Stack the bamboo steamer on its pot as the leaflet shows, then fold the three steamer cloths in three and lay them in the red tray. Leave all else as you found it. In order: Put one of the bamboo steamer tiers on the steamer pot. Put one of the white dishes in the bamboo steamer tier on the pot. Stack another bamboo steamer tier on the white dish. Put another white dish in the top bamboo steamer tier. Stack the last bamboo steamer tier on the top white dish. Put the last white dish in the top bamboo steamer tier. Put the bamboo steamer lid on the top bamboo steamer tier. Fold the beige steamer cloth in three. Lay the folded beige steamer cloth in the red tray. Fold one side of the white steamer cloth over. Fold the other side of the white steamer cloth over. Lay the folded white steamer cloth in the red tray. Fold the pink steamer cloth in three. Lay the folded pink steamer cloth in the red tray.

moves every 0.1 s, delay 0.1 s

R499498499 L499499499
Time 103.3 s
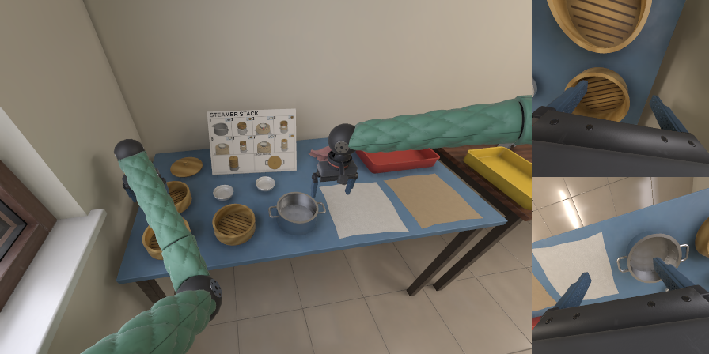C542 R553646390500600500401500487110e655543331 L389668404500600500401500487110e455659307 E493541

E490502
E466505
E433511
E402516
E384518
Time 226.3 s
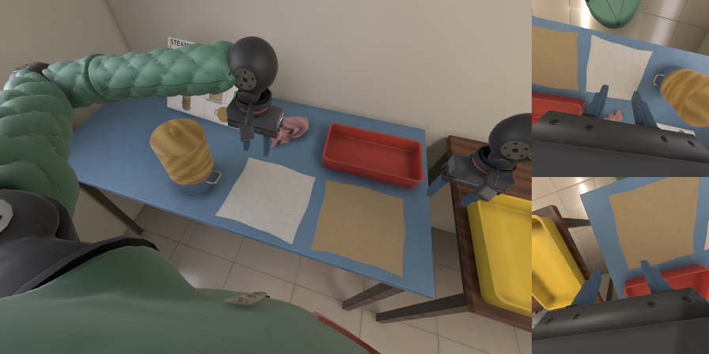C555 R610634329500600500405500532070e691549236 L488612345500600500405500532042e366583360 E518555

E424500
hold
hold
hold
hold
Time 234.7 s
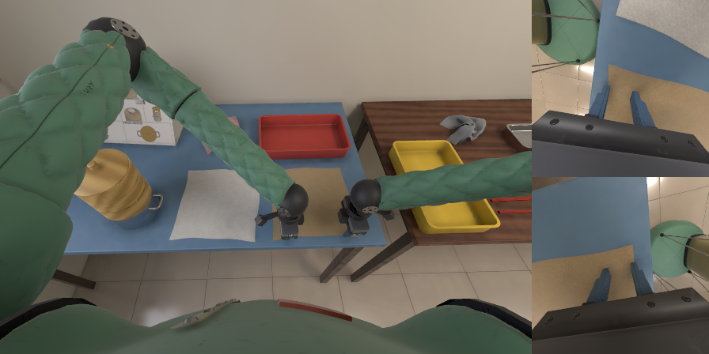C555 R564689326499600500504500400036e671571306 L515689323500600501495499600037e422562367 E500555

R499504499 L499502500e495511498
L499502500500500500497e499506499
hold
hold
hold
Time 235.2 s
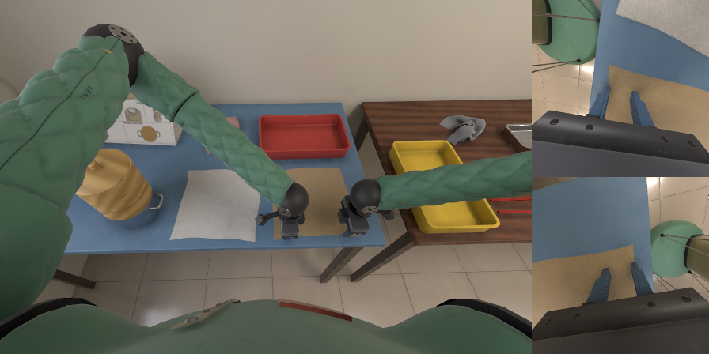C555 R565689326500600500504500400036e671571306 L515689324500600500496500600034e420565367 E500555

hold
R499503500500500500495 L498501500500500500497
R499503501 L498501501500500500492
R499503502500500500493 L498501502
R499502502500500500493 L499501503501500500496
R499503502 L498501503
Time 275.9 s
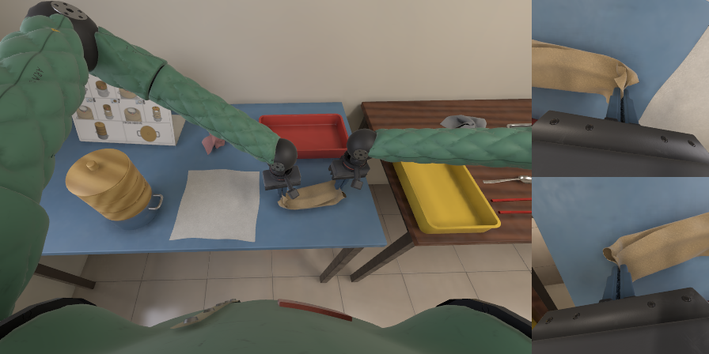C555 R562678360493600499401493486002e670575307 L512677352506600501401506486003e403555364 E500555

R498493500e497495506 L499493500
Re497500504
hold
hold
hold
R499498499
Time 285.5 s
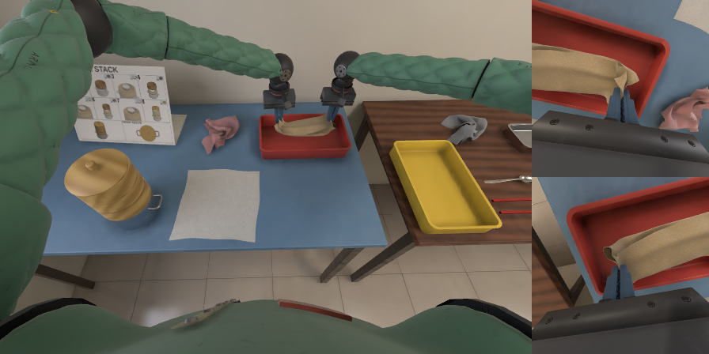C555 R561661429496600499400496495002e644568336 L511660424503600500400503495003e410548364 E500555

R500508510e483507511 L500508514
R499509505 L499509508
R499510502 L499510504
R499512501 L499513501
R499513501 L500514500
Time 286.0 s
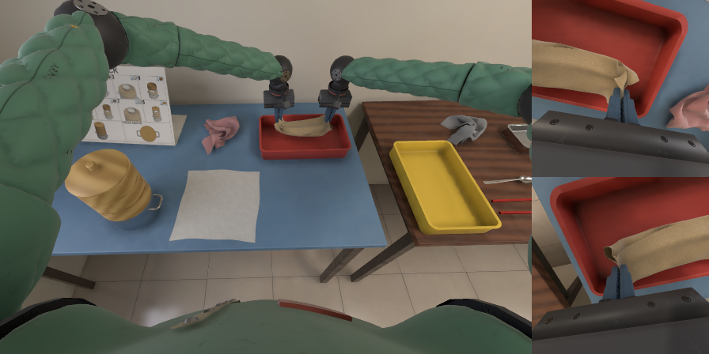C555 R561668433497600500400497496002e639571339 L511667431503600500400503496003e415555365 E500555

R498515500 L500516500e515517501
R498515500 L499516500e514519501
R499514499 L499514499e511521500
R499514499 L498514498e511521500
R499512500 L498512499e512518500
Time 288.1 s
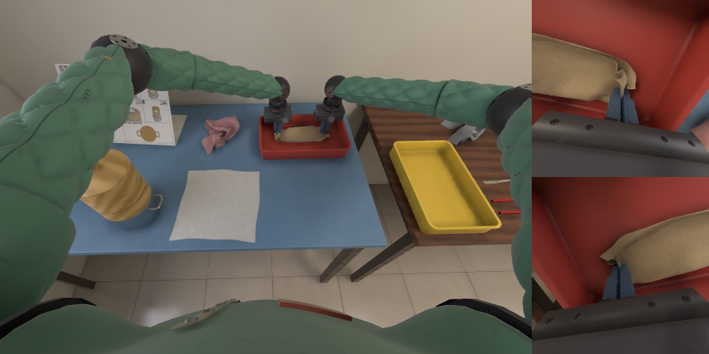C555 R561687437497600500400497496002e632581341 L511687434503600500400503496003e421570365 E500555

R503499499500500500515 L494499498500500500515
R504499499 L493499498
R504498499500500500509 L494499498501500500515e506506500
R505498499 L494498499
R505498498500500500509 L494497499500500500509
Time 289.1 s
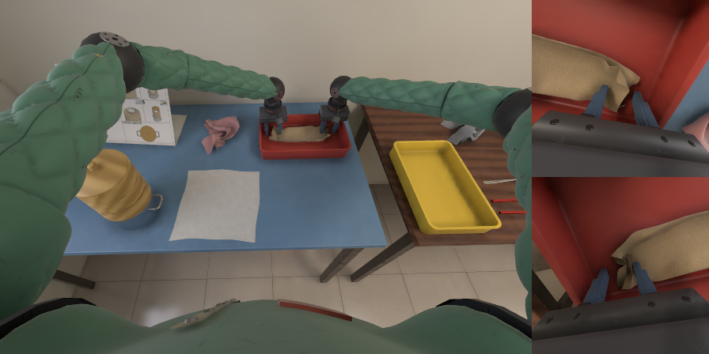C555 R566687437496600501400496496044e635581339 L506687434503600500400503496044e417568364 E500555

hold
hold
hold
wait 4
R501499499500500500496 L498499500500500500495
R502499499500500500493 L497499500
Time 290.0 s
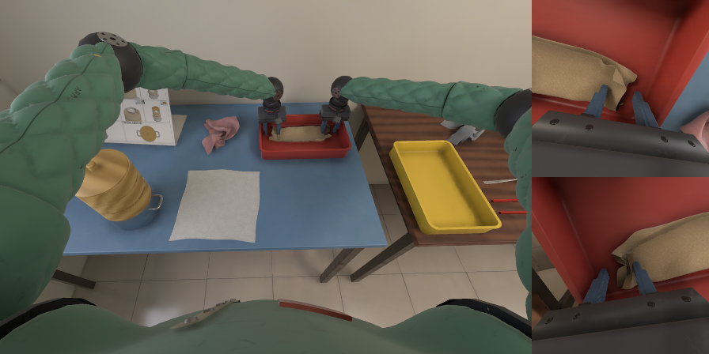C555 R567687437496600501400496496044e635581339 L506687434503600500400503496044e416568364 E500555

R502499499500500500495 L496499499500500500493
R502499499500500499494 L496499499
L496499499500500500494
R501499500500500500496 L496498499
R502499500 L496498499500500500496
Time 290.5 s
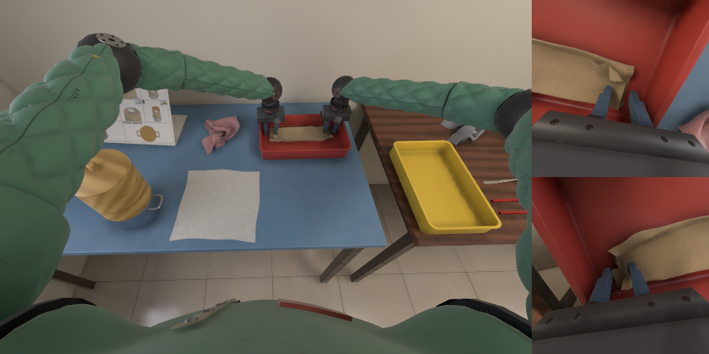C555 R568688437496600500400497496031e636581339 L504687434503600500400503496031e416569364 E500555

R502499499500500500495 L496498499500500500493
R502499499 L497499499501500500495
R502499499500500499496 L497499499501500500494
R502499499 L496498498
R502499499500500500495 L496498498500500500496
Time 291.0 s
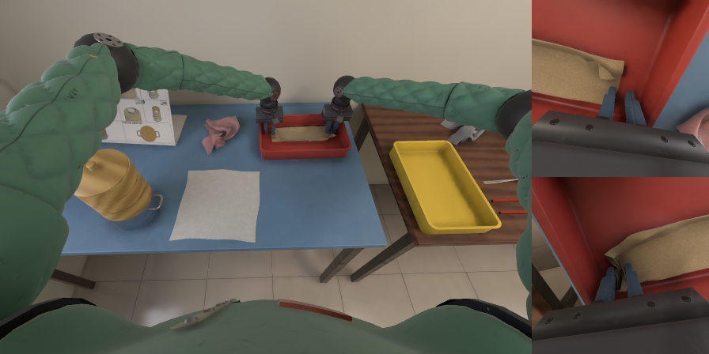C555 R569688437496600500400496496018e636582339 L503687434503600500400503496018e414568364 E500555

R502499499 L497498499
R502499499 L498498499
L498498499
R500499498
hold
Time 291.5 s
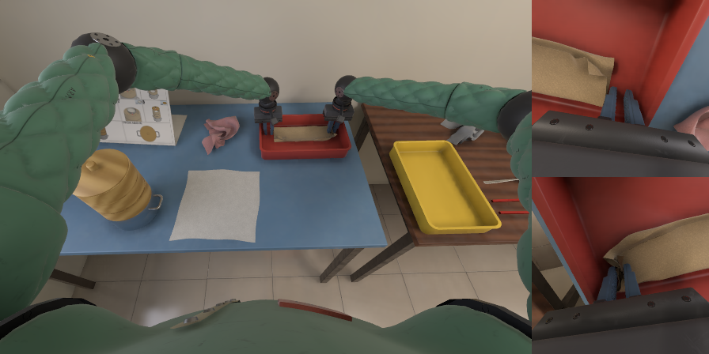C555 R570687437496600500400496496013e636582338 L502687434503600500400503496014e413568364 E500555

hold
R499492499 L499490499e508501501
R500485499 L499482499
R500481499 L499479499
R499481498e494495506 L499482498
R498480497 L499480498
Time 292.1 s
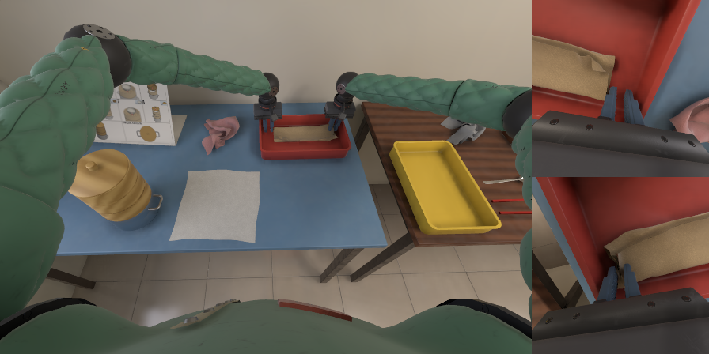C555 R571683437496600500400496496013e638580337 L501682434503600500400503496014e412564364 E500555

R498478496 L499480496
R499476494 L499478494
R499473492 L499473493e501490501
R498471491 L498470492e500489501
R497471492 L499472490e499490500
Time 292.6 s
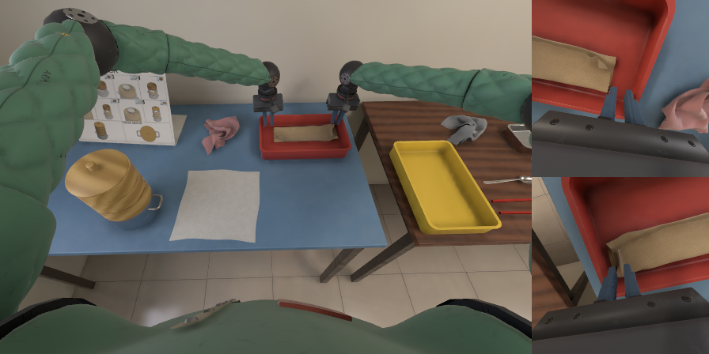C555 R570671435496600500400496496013e642573336 L501670432503600501400503496014e408556364 E500555

R498483495 L499483493
R498494498
hold
hold
hold
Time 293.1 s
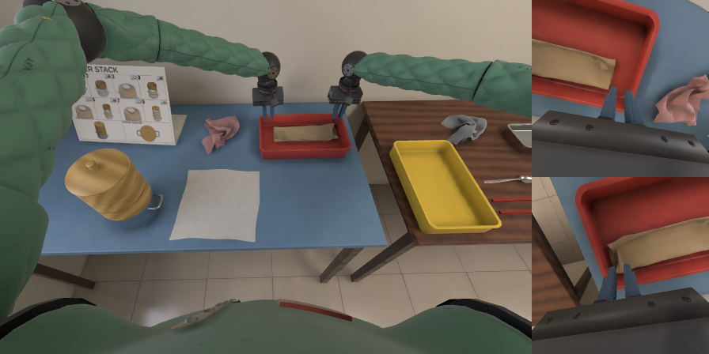C555 R570664433496600500400496496013e644570335 L501663430503600500400503496014e406551364 E500555

hold
L499497498
R499497498 L499497498
R499498498
hold
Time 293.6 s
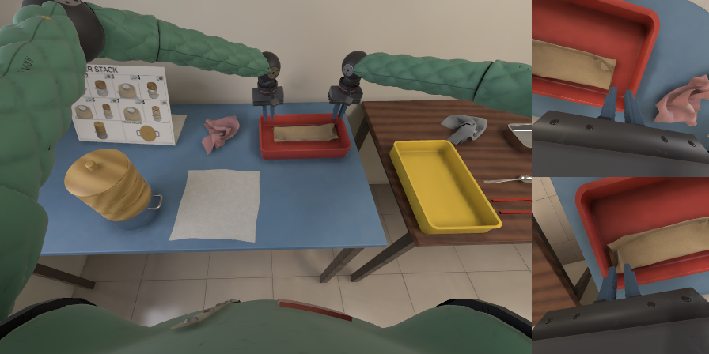C555 R570663433496600500400496496013e645569335 L501662430503600500400503496014e406550363 E500555

hold
L499498499
R491497491 L495497495500503500500
R477495477e493499506 L488494489500507500500
R467494468 L483493485500509500505
R464493466 L482492483500510500500
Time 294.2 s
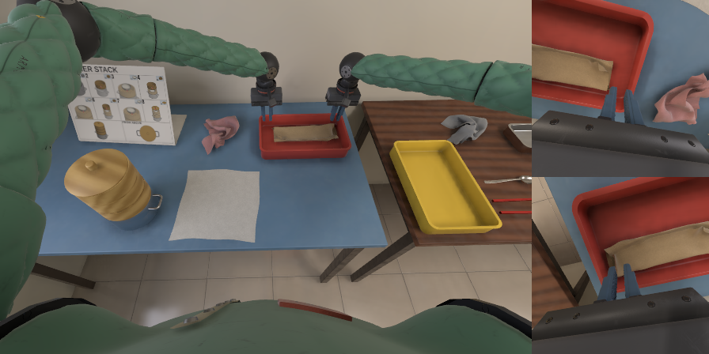C555 R563663427496600500400496496013e645568334 L498661427503600500400503503014e400549362 E500555

R465495465 L482493483500510501503
R466496465 L483493484500510501500
R466497464 L483493485500510500500
R465498467e487504510 L484493485500510500500e488499497
R463497467e485503512 L483493484500511500503e488497497
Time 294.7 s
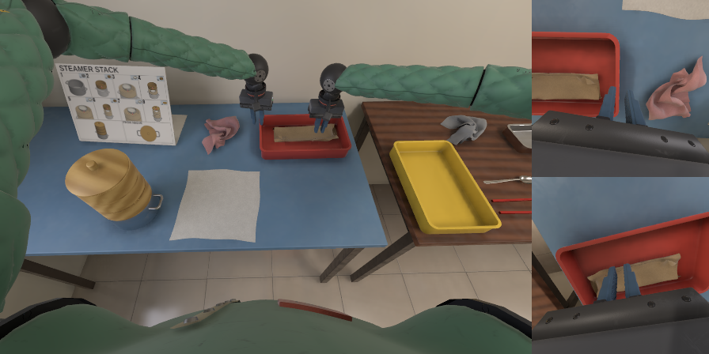C555 R547661410496600500400496496013e645569335 L490659420503600500402503520017e392546359 E500555

R464495466e485504511 L483493484500511500500
R465495464 L481493484500510501504
R464495462 L482492484500510501500
R466498463500498500503 L482493483500510500500
R469502468500496500500e481508512 L482493484500510500500
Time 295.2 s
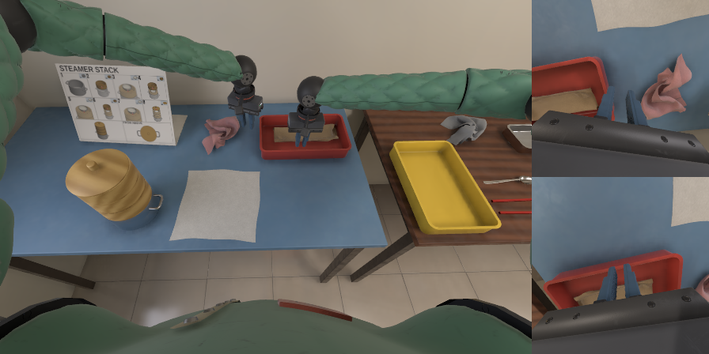C555 R528660391496600500400496496013e640570339 L481656412502600500408502539021e382542355 E500555

R475503474500492500511e481505512 L482492484500510500503
R482502481500487499500 L482491484500510501500
R486502485500484499507 L482492484500510501500
R487502486500483500500 L482493484500510500500
R487503486500482500508 L482493484500510500500e487497492
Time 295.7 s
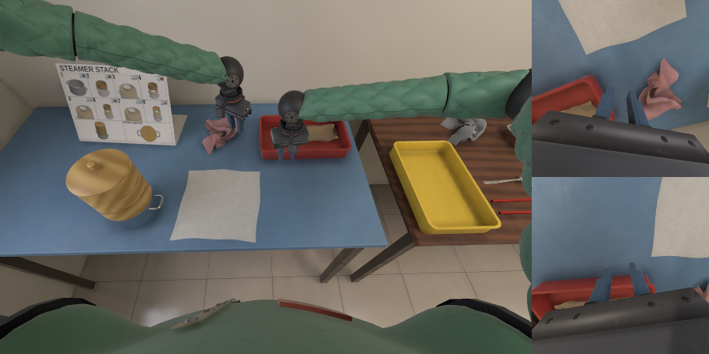C555 R516662379497600500402497478031e634572344 L472652404501600500417501556024e372539349 E500555

R487504486500482500500 L482493484500510501500e489498493
R487504486500482500508 L484493484500510501504e487501492
R487505485500482500500 L483493484500510500500e487499491
R487505485501482500507 L483492484500510500505e486498490
R487505486501482500500 L483491484500510501500e486499490
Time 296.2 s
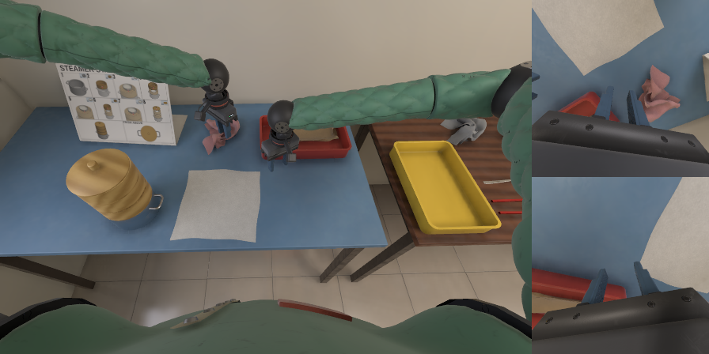C555 R509665372497600499416497446047e628572347 L462649395501600500429501571028e362535343 E500555

R488504486500483499508 L484491484500510501500e488498491
R487505485500483499500 L484491484500510501500
R487505485500482500508 L484491484500510500500
R488505485500482500500e486502507 L484491484500510500506
R488505485501482500507e484499508 L488493487500508501500
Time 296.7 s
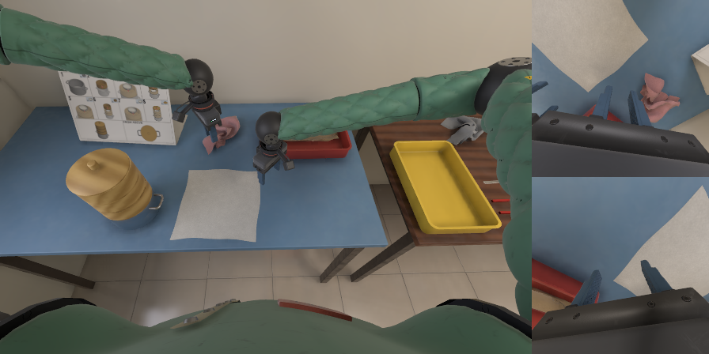C555 R502668364499600499438498421070e621573351 L453644387500600501444500583029e352532335 E500555

R488506486501482500500 L496496493500504501497
R489506486500483500508
R489505485500483500500
R488504485500482500507
R487505484500482500500
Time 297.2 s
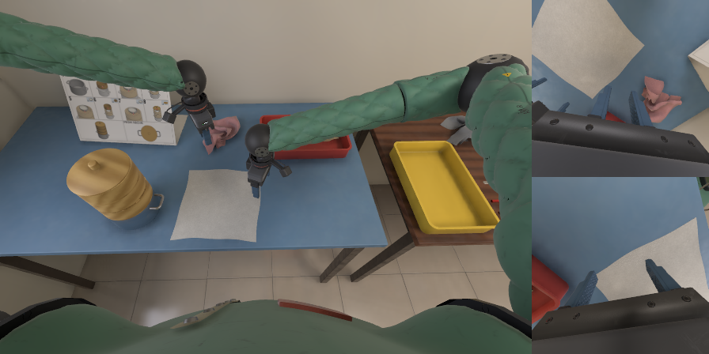C555 R495672357499600500468499405085e614574355 L450643384500600501451499587032e349532332 E500555

R487506485501483500508
R488508487501483500500
R491510490500487500500e484504505
R496511494500494500500
R499512496
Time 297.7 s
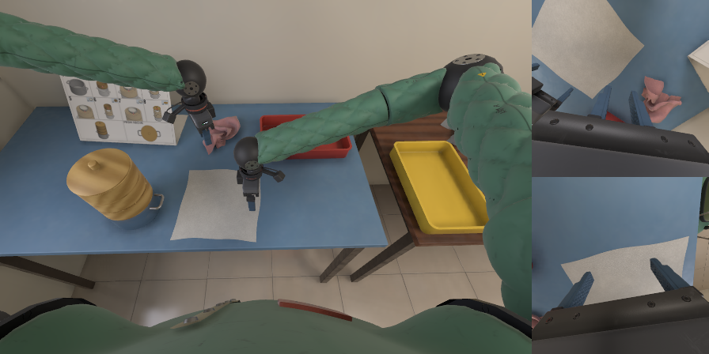C555 R488677350499600500498500400100e605575358 L450643384500600500450499587032e350532332 E500555

R501515498
R501517499 L501498499
R501516498
R501512498
R501508499
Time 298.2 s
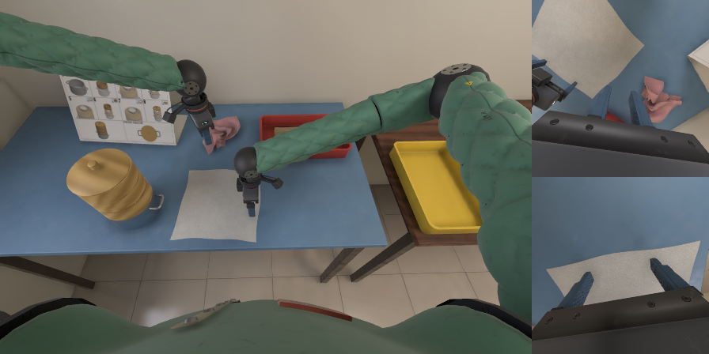C555 R488685349500600500500500400100e603581357 L450643384500600500450499587032e349532332 E500555

R501506499
R501505498
R500503498
hold
hold
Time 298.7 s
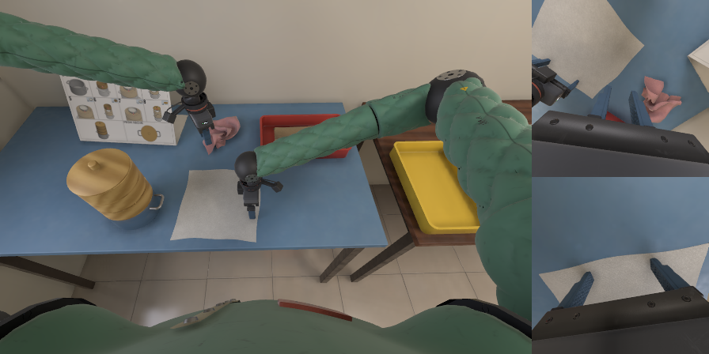C555 R487689349499600500500500400100e603583357 L450643384500600500450499587032e350532332 E500555

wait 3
L502499500
hold
L502499499
hold
hold
R505500499 L505500491500506500500
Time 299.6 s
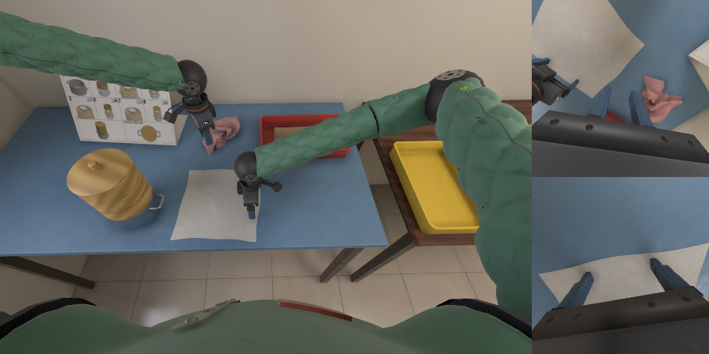C555 R487689349500600500500500400100e603583357 L451644385500600500450499587032e350532333 E500555

R509500499e504498499 L509501483500511500500
R511499499 L511503480500513500500
R512500499 L511504481500514500500
R513499499 L510504482500513500500
R515499499 L509503481500513500500e507502506
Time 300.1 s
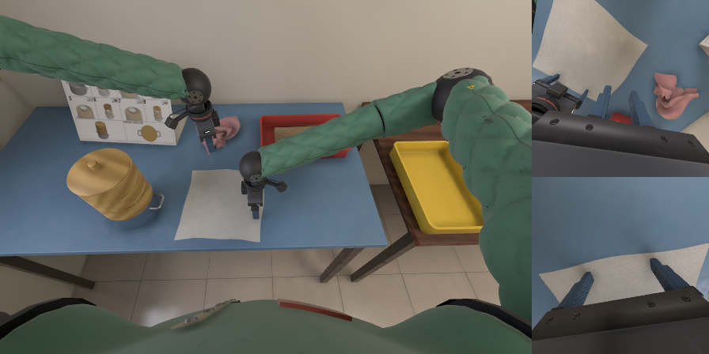C555 R491689349499600500500500400100e606582356 L455645377500600501468499595032e351533334 E500555

R517500500 L509503482500513500500
R521500500 L510502482500514500500
R522500500 L510502482500513500500
R524500500 L510503482500513500500
R523500499e517495493 L510503483500513500500
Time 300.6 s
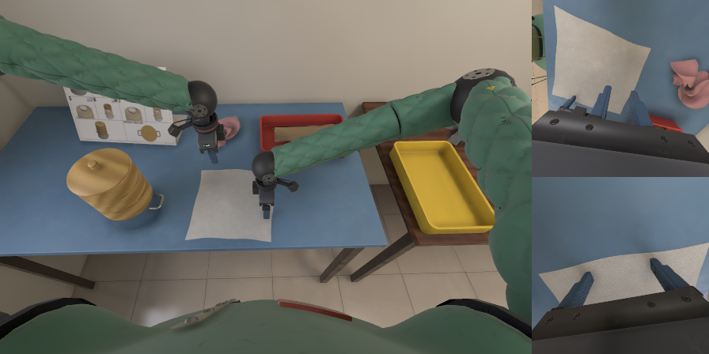C555 R501689350499600500500500400100e615580353 L459648368500600501492500600032e353533335 E500555

R524500498e517494493 L511503482500514500500
R524500499 L512503482500514500500
R524500500 L511504482500513500500
R524500500 L511504482500513500500e513500510
R524500500 L510504481500513500500e514500510
